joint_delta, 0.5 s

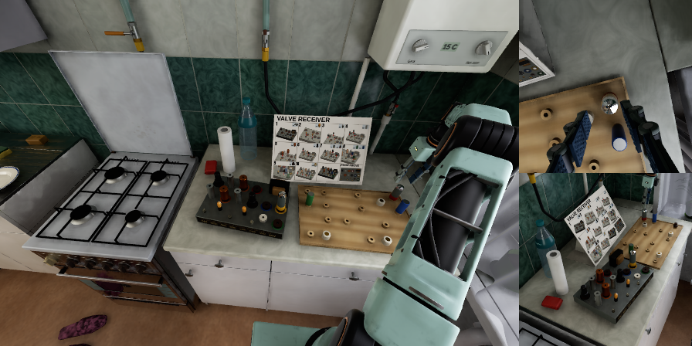R joints 33 58 -1 52 6 64 -36, 622 -362 144, 13 1 -99, 0 -100 -1, 46. Torso joints 432. Base. Camera 2 143 713, 72 7 -69, 10 -100 0

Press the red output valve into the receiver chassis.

R504508501502502482497500 B500500500
